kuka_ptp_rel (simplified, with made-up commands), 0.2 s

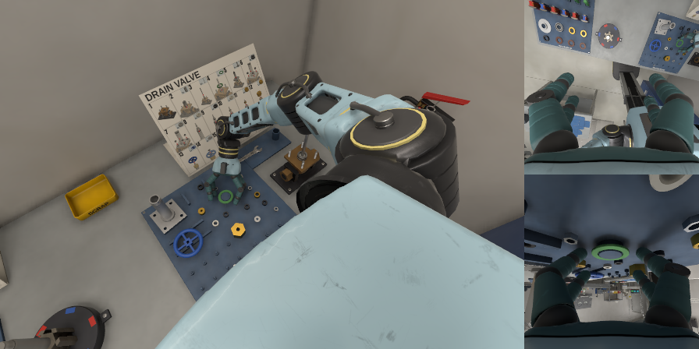R joints 56 42 -102 50 -45 69 -43, 407 -261 27, -31 59 -74, -88 -47 0, 65, tips 19 -40 131, 19 40 131, -19 40 131, -19 -40 131. L joints 157 42 -120 86 -44 113 -50, 394 240 641, 0 0 -100, 0 -100 0, 100, tips 19 58 131, 19 -58 131, -19 -58 131, -19 58 131. Torso joints 900. Base. Head -52 58. Camera 96 -55 727, 32 -42 -85, -79 -61 0

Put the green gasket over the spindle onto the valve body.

R: GRIP(46.2)
R: SET_thumb({thumb_x 0.0, thumb_y 5.1, thumb_z 0.0})
R: SET_index({index_x 0.0, index_y -7.6, index_z 0.0})
R: SET_middle({middle_x 0.0, middle_y -2.6, middle_z 0.0})
R: SET_ring({ring_x 0.0, ring_y 5.1, ring_z 0.0})
L: GRIP(99.6)
